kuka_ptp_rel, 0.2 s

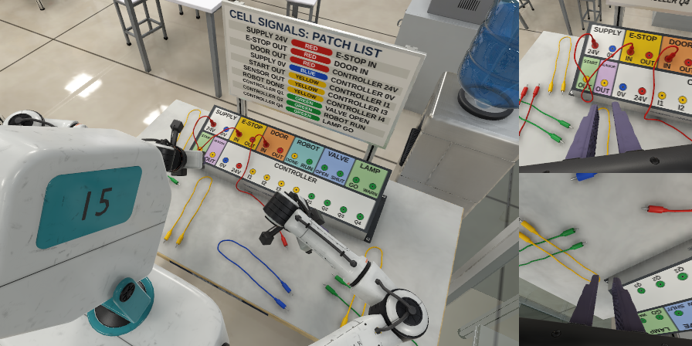R joints 81 38 -77 117 56 -116 115, 487 -230 142, 39 -38 -84, 73 69 3, 23. L joints 110 47 -107 122 59 -80 -78, 534 215 172, 63 15 -77, 35 -93 10, 23. Torso joints 341. Base. Camera 15 -272 981, 55 29 -79, 47 -88 0

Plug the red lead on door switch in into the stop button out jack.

R: PTP_REL {A1 6.59, A2 -7.19, A3 -8.37, A4 -9.16, A5 7.38, A6 0.23, A7 14.31}
L: PTP_REL {A1 3.16, A2 10.27, A3 1.17, A4 1.03, A5 11.22, A6 0.31, A7 -11.91}
SET_torso({t1 -1.2})
